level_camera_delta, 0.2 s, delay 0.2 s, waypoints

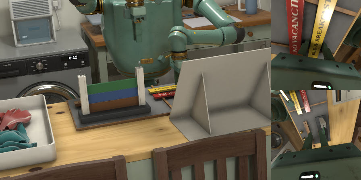R -20 406 1626, 0 100 0, 26 0 -97, 24. L 142 661 1781, 0 100 1, -26 -1 97, 46. Camera 1550, -2 35 94, 100 7 0

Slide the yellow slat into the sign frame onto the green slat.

R512498506501499499500 L500500500499500500500
